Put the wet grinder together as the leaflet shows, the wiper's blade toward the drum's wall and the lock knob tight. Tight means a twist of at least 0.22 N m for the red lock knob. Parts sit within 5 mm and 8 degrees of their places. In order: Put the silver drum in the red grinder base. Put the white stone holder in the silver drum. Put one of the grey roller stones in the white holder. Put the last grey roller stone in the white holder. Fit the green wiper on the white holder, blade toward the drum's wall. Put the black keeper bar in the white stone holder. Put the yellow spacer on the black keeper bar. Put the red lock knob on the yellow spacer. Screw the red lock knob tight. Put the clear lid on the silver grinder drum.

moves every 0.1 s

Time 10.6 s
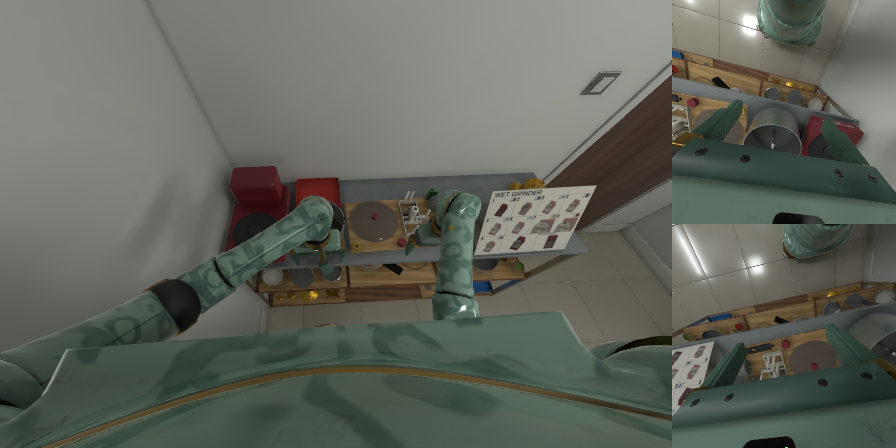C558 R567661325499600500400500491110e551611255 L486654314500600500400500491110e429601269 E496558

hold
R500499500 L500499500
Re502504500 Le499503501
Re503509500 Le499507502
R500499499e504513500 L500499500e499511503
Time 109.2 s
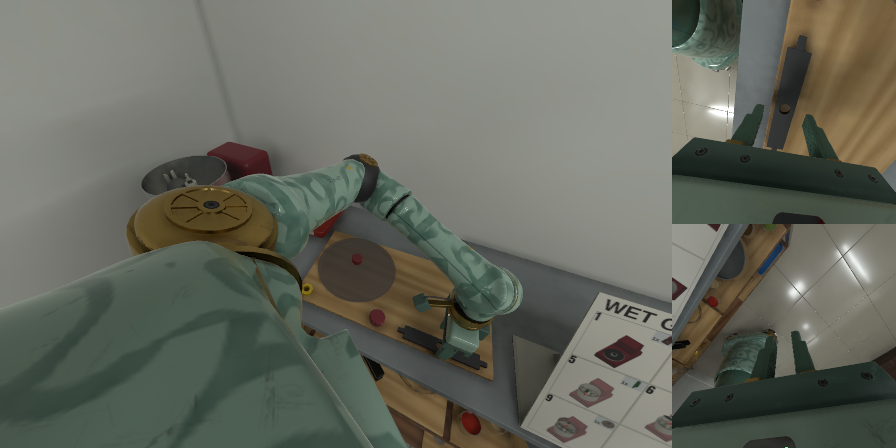C543 R634616194500600499554499416022e583588150 L558639299499600499540501592055e508562346 E564543

L502512500
L500506500
hold
hold
hold
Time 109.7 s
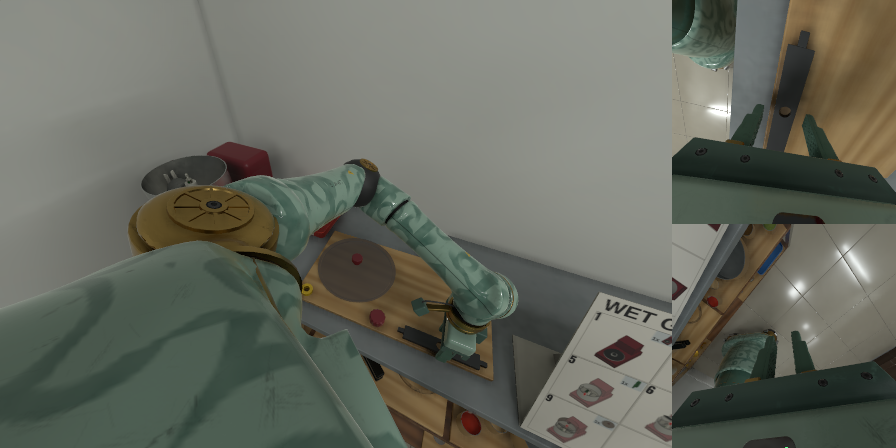C543 R634616194500600499554499416022e583588150 L559642299500600499540501592055e508564346 E564543

hold
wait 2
L500502501
L499505501
L498507501
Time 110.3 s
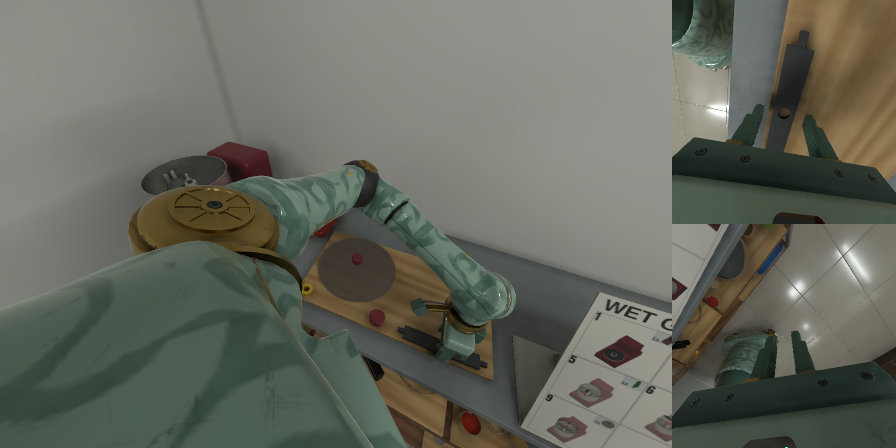C543 R634616194500600499554499416022e583588150 L559643299500600499540501592055e508564346 E564543

L498508501
L499507501
L500504500
L501502500
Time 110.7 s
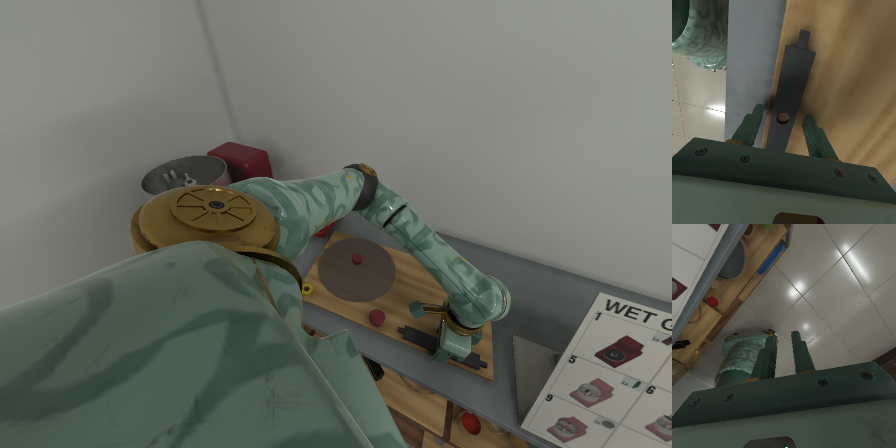C543 R634616194500600499554499416022e583588150 L558646300500600499540501591055e507566345 E564543

hold
hold
L499499500500499499460
L499499500500499500460
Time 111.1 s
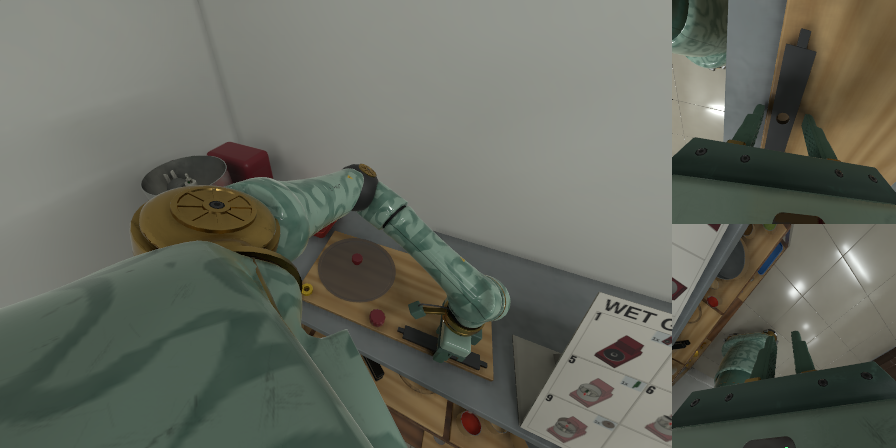C543 R634616194500600499554499416022e583588150 L558646300500600499540501592038e507566345 E564543

L499500500500500500460
L500500500500500500490
L500500500500500500490
L500500500501500500490
hold
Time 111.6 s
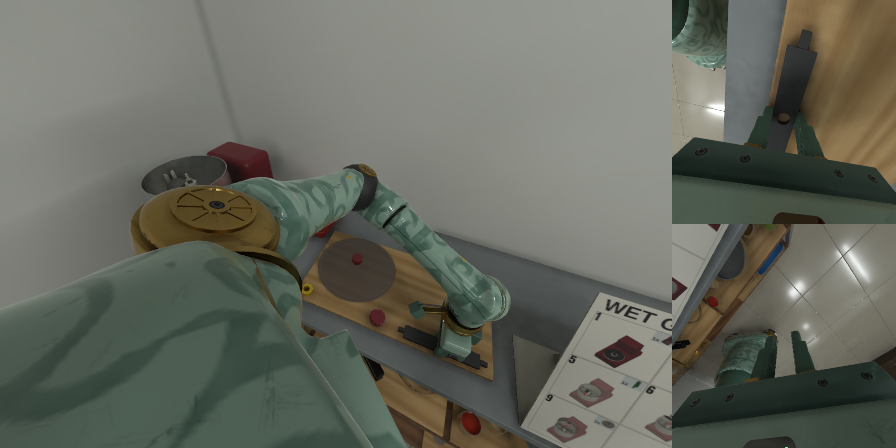C543 R634616194500600499554499416022e583588150 L559646300500600499540501592031e508566345 E564543

hold
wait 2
L499493500
L499484500
L499470500
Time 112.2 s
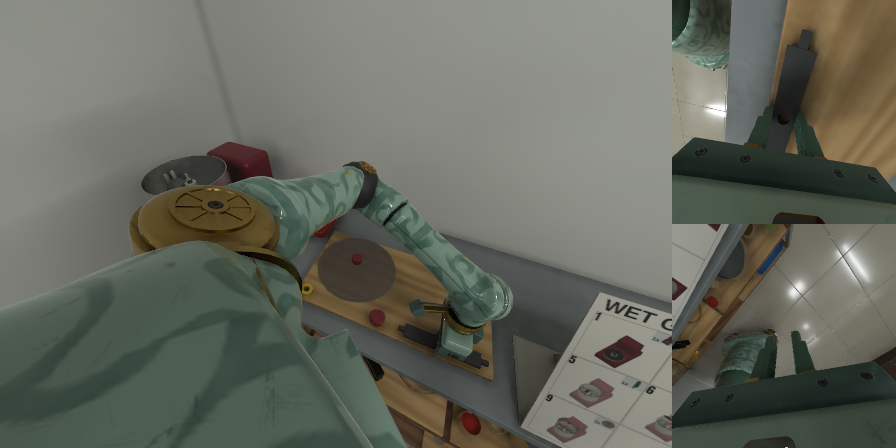C543 R634616194500600499554499416022e583588150 L558643300500600500540500592031e507564346 E564543

L497459502
L490455509
L481458518
L471468528
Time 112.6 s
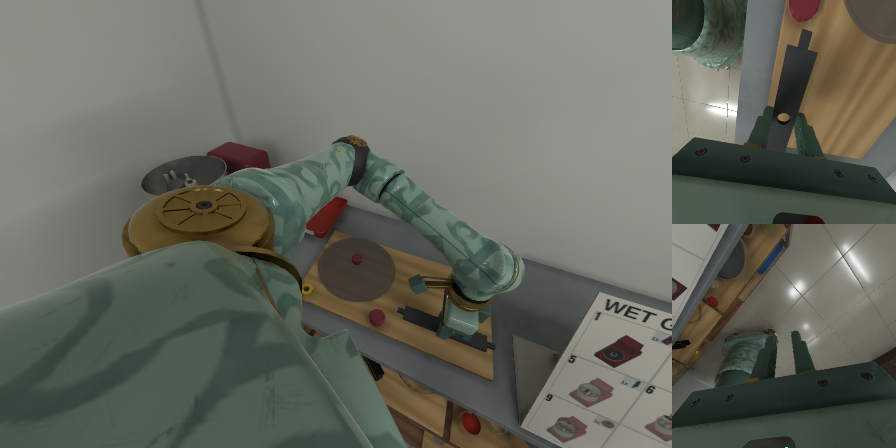C543 R634616194500600499554499416022e583588150 L554625304501600500540500592031e502554352 E564543

L465478534
L462483537
L461485538500501501500
L460486537
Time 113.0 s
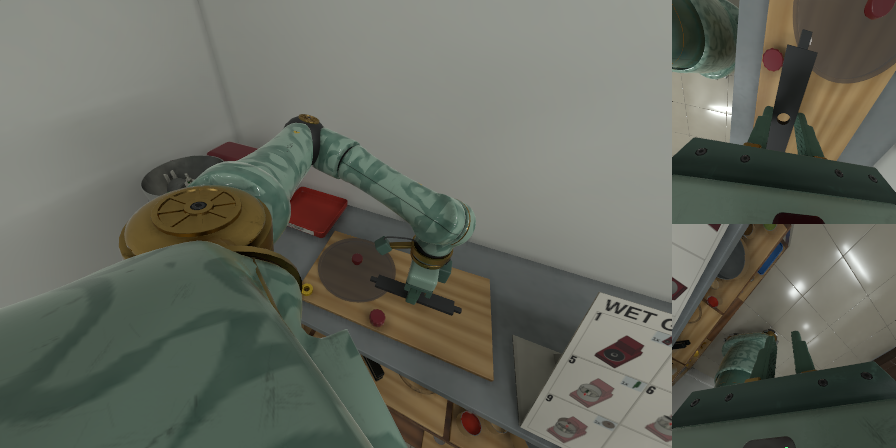C543 R634616194500600499554499416022e583588150 L538617319501600499540500592031e479548358 E564543

L459485536
L459483536
L460483535
L458483535
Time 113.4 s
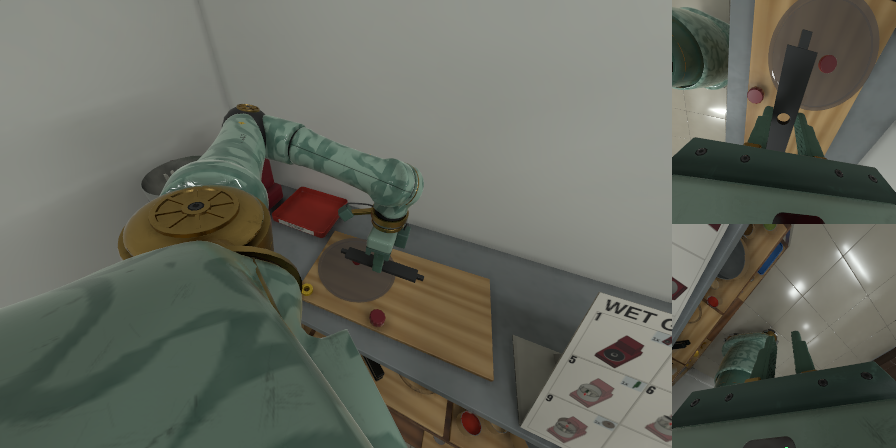C543 R634616194500600499554499416022e583588150 L521610334501600499540500591031e453543357 E564543

L456483534
L455483531
L454482529
L453482527500501500500e451499470
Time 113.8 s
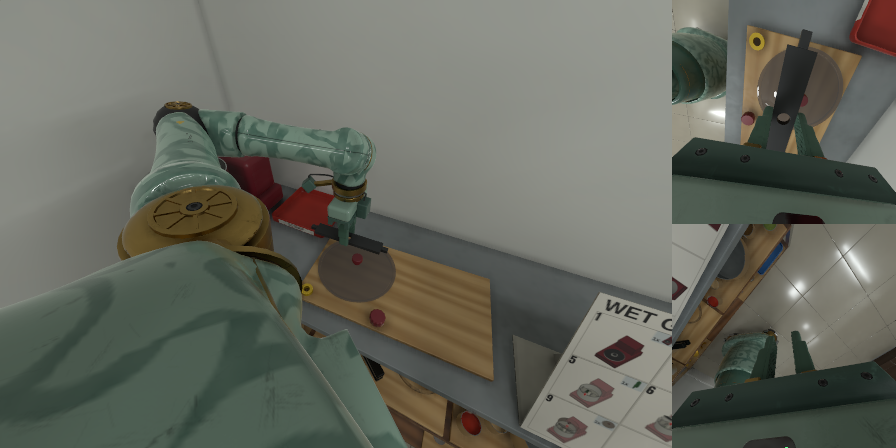C543 R634616194500600499554499416022e583588150 L502603347501600499541500591031e430540347 E564543

L451482525e457502468
L450483522e460502466
L449483519e466500466
L448483515e470500465
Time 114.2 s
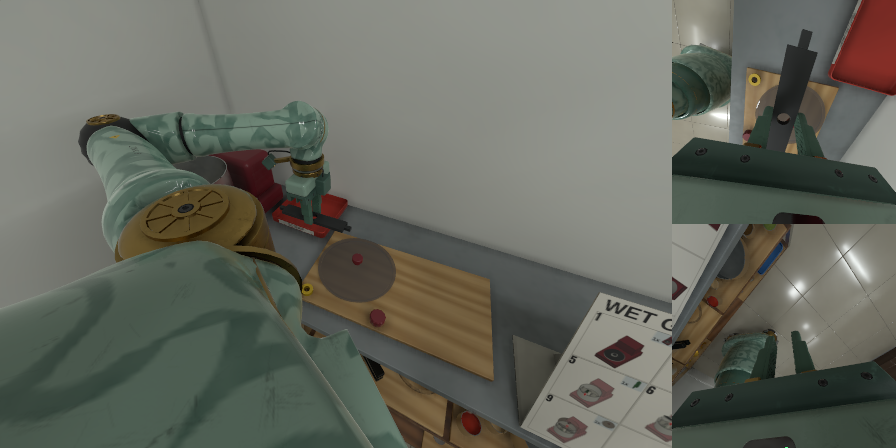C543 R634616194500600499554499416022e583588150 L481595357501600499541500591031e412541332 E564543

L448482513e472500464
L447483512e476501465
L448485512e481501468
L447488515e485502472
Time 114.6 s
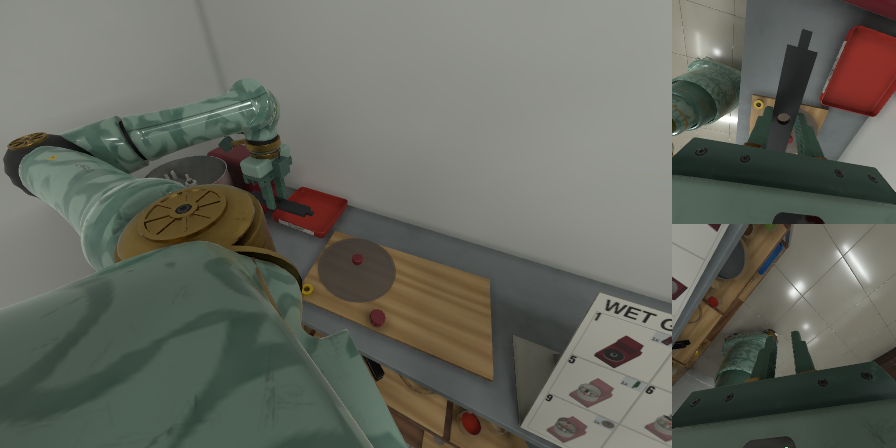C543 R634616194500600499554499416022e583588150 L459588362501600499541500591031e402541317 E564543

L447490518e490503479
L447493520e492505483
L447496522501501501500e496507490
L448499525e499509496
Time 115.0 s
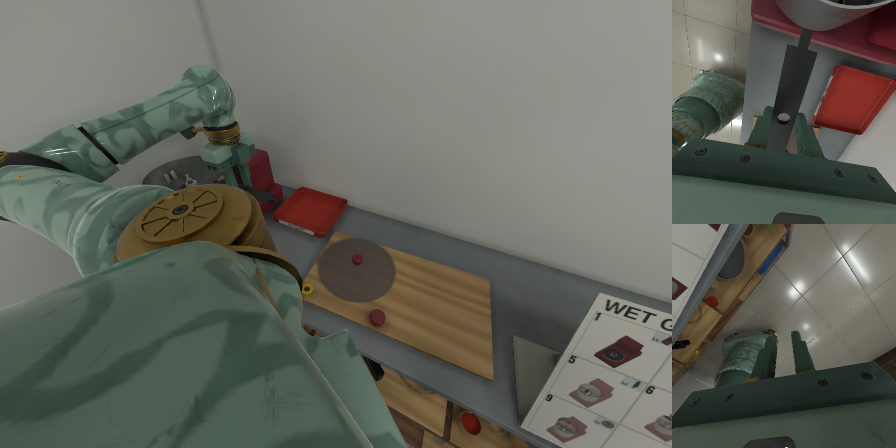C543 R634616194500600499554499416022e583588150 L436585370501600499542500591031e398544310 E564543

L451500526e502509503
L451501527e504509508
L451502528e507511514
L450503529
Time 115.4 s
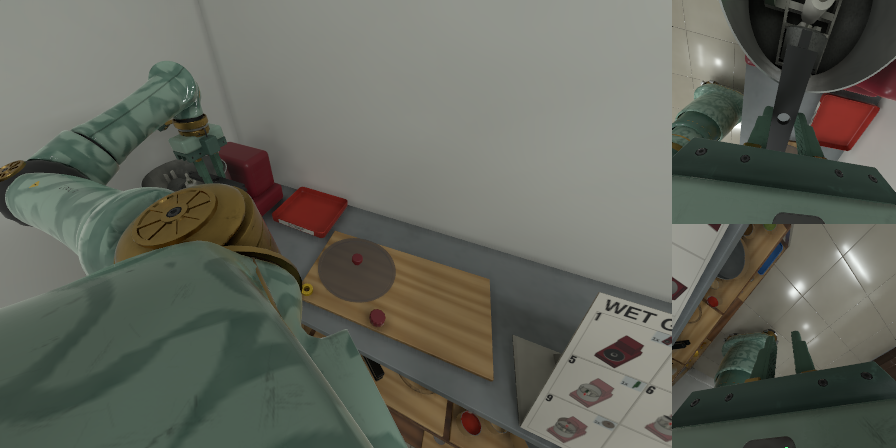C543 R634616194500600499554499416022e583588150 L415586381502600499542500591031e400548313 E564543

L450503530
L452503528
L456503524
L463502521
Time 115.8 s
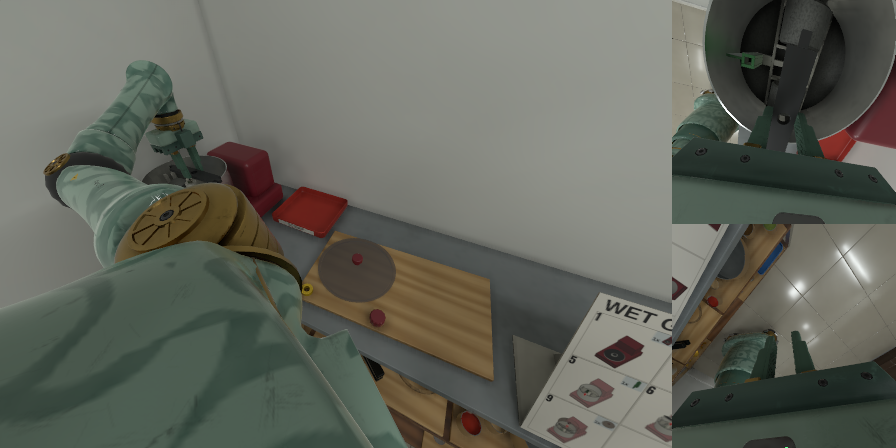C543 R634616194500600499554499416022e583588150 L397587392502600499542500591031e406549324 E564543

L471502518
L480501512
L488499506
L494499503
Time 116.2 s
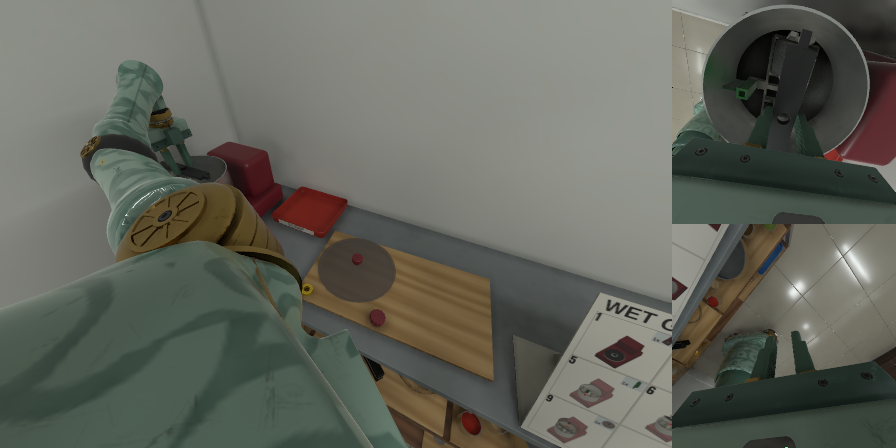C543 R634616194500600499554499416022e583588150 L386588398501600499542500591031e412546332 E564543

hold
L500499500500501500500
L500499500
hold
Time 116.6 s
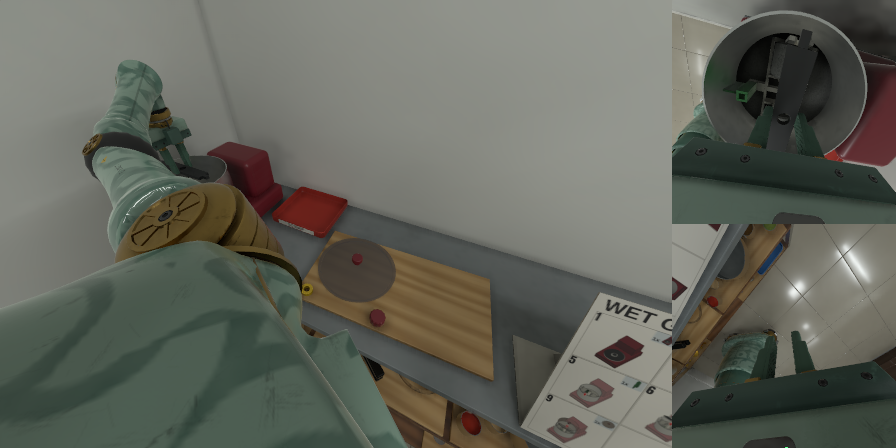C543 R634616194500600499554499416022e583588150 L385588399501600500543500590031e413546333 E564543

hold
hold
L500504500
L500510500
L500514500
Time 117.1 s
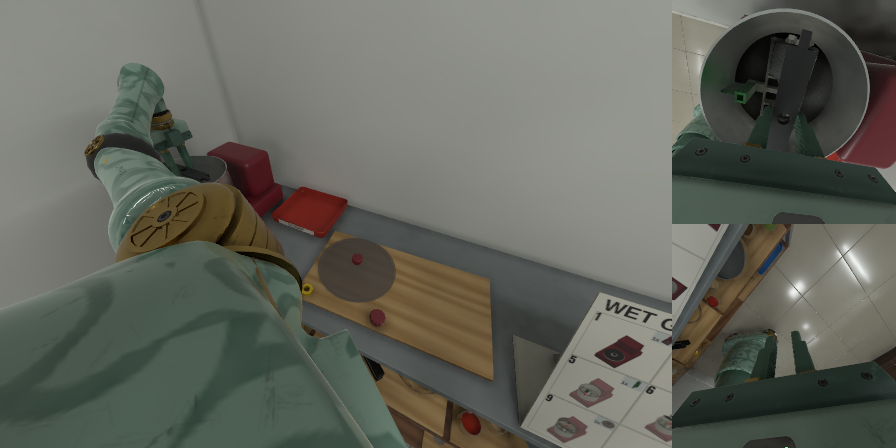C543 R634616194500600499554499416022e583588150 L385590399501600499543500590031e413547333 E564543

L500515500
L500513500
L500510500
L500508500
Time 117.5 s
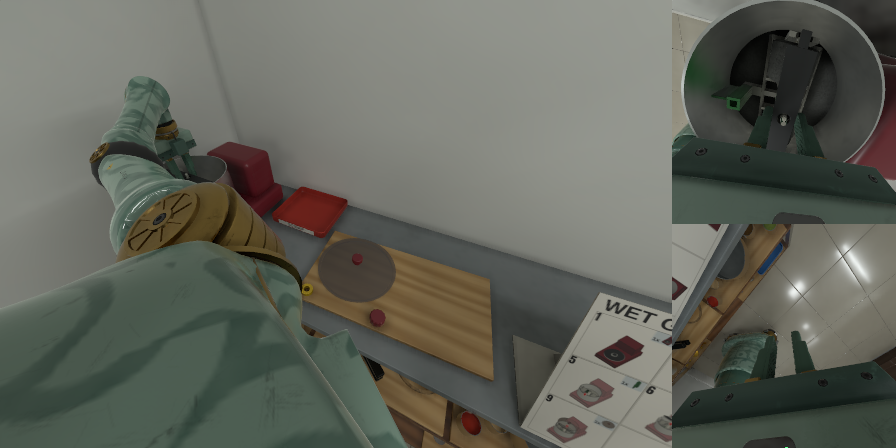C543 R634616194500600499554499416022e583588150 L385596399501600499543500590031e413550333 E564543

L499506500
L499503500
hold
hold
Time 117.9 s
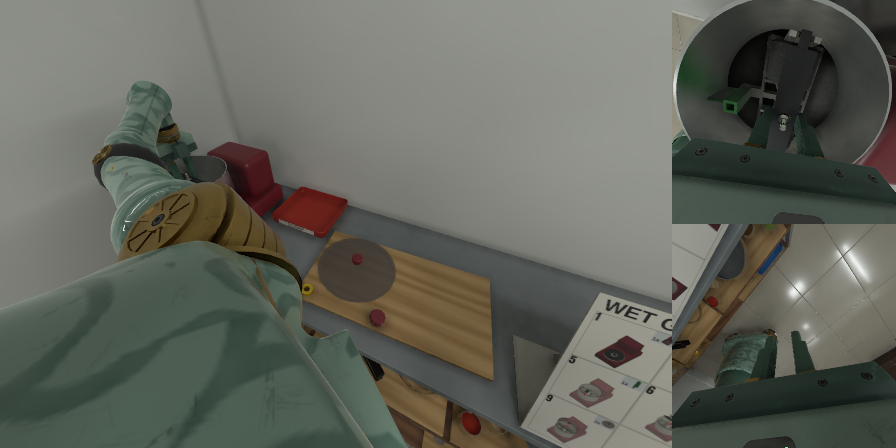C543 R634616194500600499554499416022e583588150 L385598399501600500543500590031e413551333 E564543

L500500500500500500519
hold
hold
hold
L500498499
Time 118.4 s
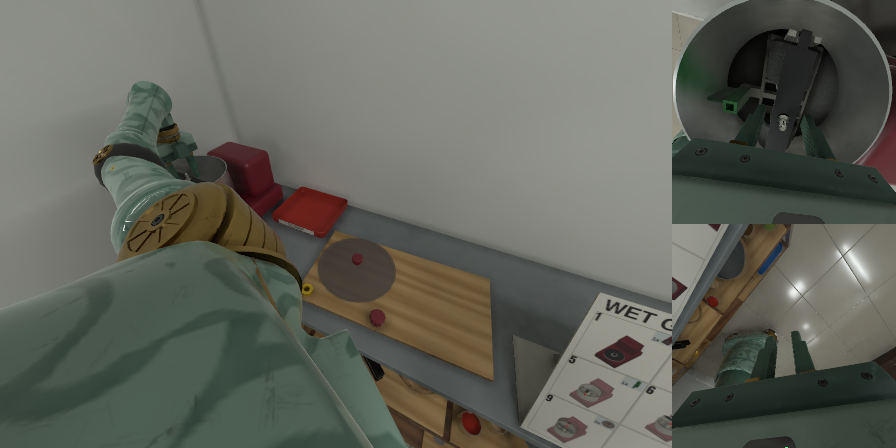C543 R634616194500600499554499416022e583588150 L385598399501600499543500590050e413551333 E564543

L500493499
L500485500
L501472500
L504463497e499489500
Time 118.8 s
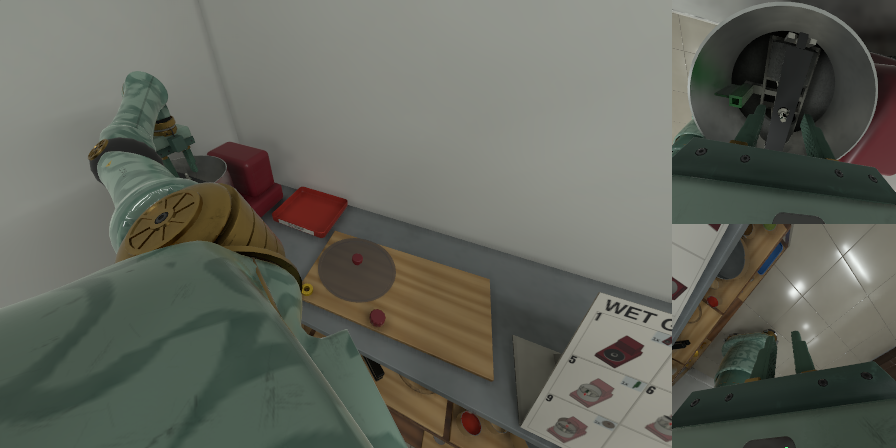C543 R634616194500600499554499416022e583588150 L386591399501600500543500590050e413548333 E564543

L516469489500499500500e488499487
L529481480500498500500
L538491472
L544497468499498500500
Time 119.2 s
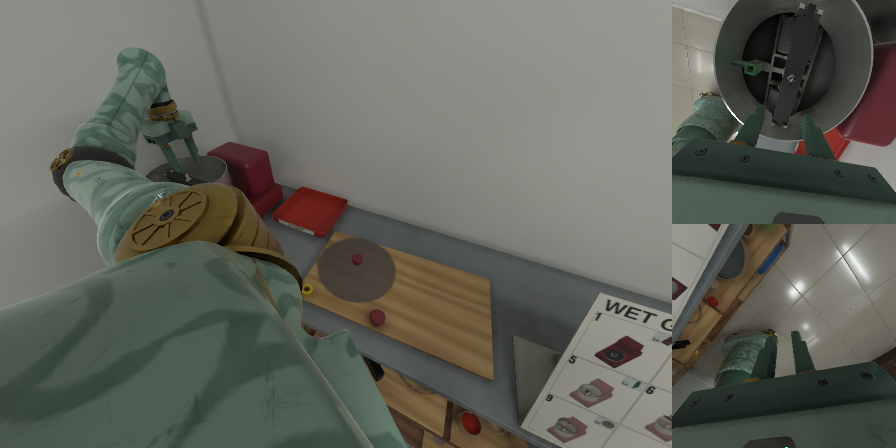C543 R634616194500600499554499416022e583588150 L397582392500600501541499591050e405548323 E564543

L546501466499498499500
L546503467499498498500e486496473
L546507469498498498500e491500480
L547512471498498498506e494501486
